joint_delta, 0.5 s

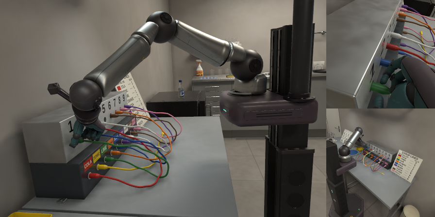R joints -19 65 35 64 105 -88 -6, 640 222 163, 49 -7 -87, -15 -99 0, 12, tips 16 28 107, 18 65 108, 7 45 64, -10 43 57, -22 41 52. Torso joints 805. Base. Camera 313 925 416, 7 -97 -21, -100 -6 -7

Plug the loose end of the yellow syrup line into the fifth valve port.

R505467510522517477506498t501503499i499498500m500499511r500497509l501498508 B500500500
